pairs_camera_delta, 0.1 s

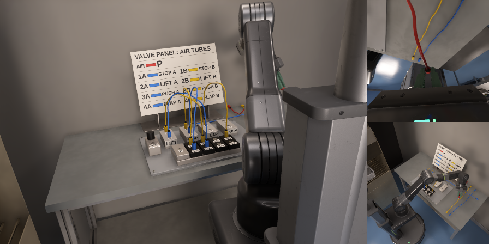R 424 -156 1155, 44 90 2, 66 -34 67, 14. Base. Camera 523, -7 -92 -38

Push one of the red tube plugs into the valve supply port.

position x=-59 y=-40 z=-7 rotation rx=+6.1 ry=+1.7 rz=+7.8 grip=-13 | base forward=+0 left=+0 turn_left=+0.0
